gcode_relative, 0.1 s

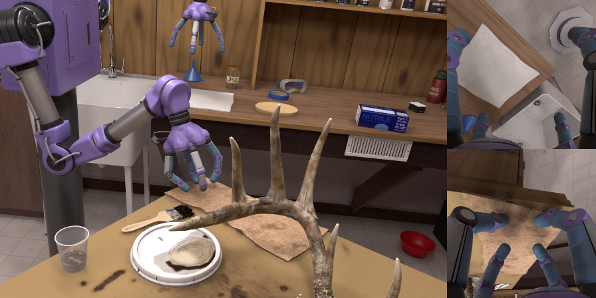R 580 -300 29, 36 -14 -92, 86 44 27, 63, tips 0 -40 178, 40 2 178, 0 42 179, -42 0 179. L 444 406 298, 0 0 -100, 0 -100 0, 195, tips 0 110 179, 110 0 179, 0 -110 179, -110 0 179. Camera 698 -1289 583, -5 91 -41, 99 10 9

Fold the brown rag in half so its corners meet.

T1 G91 G1 X-0.8 Y-1.2 Z0.0 A0.0 B0.0 C0.0 S57.0
T1 M100 (thumb) 0.0 1.0 -0.5
T1 M100 (middle) 0.0 -1.2 0.0
T1 M100 (ring) 1.2 0.0 0.0
